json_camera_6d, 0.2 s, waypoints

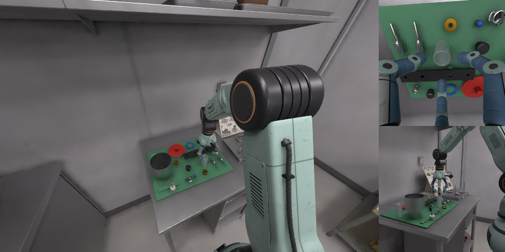R 91 150 710, 0 80 60, -98 -11 15, 56, tips 0 -36 147, 31 18 147, -31 18 147. Base. Camera 665, 0 -80 -60
{"arm": {"position": [0.091, 0.150, 0.710], "rotation": [-0.184, 0.591, -0.786, -0.983, -0.107, 0.149], "gripper": 0.056, "thumb": [0.000, -0.036, 0.147], "index": [0.031, 0.018, 0.147], "middle": [-0.031, 0.018, 0.147]}, "base": [0.000, 0.000, 0.000]}

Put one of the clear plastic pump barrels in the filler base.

{"arm": {"position": [0.091, 0.165, 0.721], "rotation": [-0.183, 0.591, -0.786, -0.983, -0.107, 0.149], "gripper": 0.056, "thumb": [0.000, -0.036, 0.147], "index": [0.032, 0.018, 0.147], "middle": [-0.031, 0.018, 0.147]}, "base": [0.000, 0.000, 0.000]}
